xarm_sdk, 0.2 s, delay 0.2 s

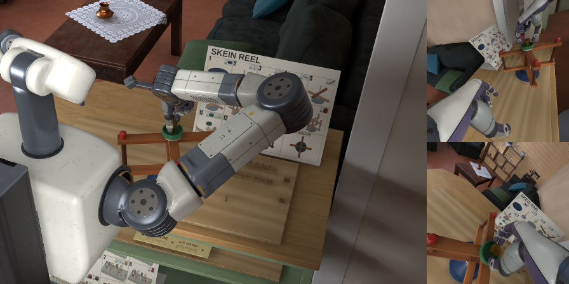R 490 -63 958, -1 -1 -100, 97 23 -1, 35, tips 15 22 124, 24 71 125, 7 72 125, -10 40 65, -22 40 58. L 456 253 931, -21 -27 -94, -79 62 0, 46, tips 15 -5 125, 15 -89 126, 6 -43 74, -10 -40 66, -21 -39 59. Base. Camera -631 -614 1928, 72 28 -64, 40 -92 6
right.set_servo_cartesian([490.4, -63.4, 958.2, -179.4, 0.2, 103.3])
right.set_gripper_position(308)
right.move_thumb(15.1, 21.8, 124.1)
right.move_index(23.8, 71.3, 125.1)
right.move_middle(6.6, 71.9, 125.2)
right.move_ring(-10.0, 40.5, 65.5)
right.move_little(-21.8, 39.8, 58.3)
left.set_servo_cartesian([456.5, 252.5, 930.7, 179.9, -20.0, -128.2])
left.set_gripper_position(405)
left.move_thumb(15.0, -5.2, 124.5)
left.move_index(15.0, -88.6, 125.9)
left.move_middle(6.4, -43.3, 73.7)
left.move_ring(-9.8, -40.4, 65.7)
left.move_little(-21.2, -38.9, 59.3)
base.move(0.0, 0.0, 0.0)

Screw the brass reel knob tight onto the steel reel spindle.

right.set_servo_cartesian([491.6, -63.8, 958.5, -179.9, 0.0, 143.0])
right.set_gripper_position(310)
right.move_thumb(15.3, 21.7, 124.1)
right.move_index(23.7, 71.4, 125.1)
right.move_middle(6.6, 71.8, 125.2)
right.move_ring(-9.9, 40.3, 66.1)
right.move_little(-21.6, 38.8, 59.5)
left.set_servo_cartesian([456.7, 252.7, 930.4, 179.9, -20.0, -128.2])
left.set_gripper_position(402)
left.move_thumb(15.0, -5.5, 124.6)
left.move_index(14.9, -88.5, 125.9)
left.move_middle(6.4, -43.3, 73.8)
left.move_ring(-9.9, -40.6, 65.4)
left.move_little(-20.9, -39.0, 59.3)
base.move(0.0, 0.1, 0.0)
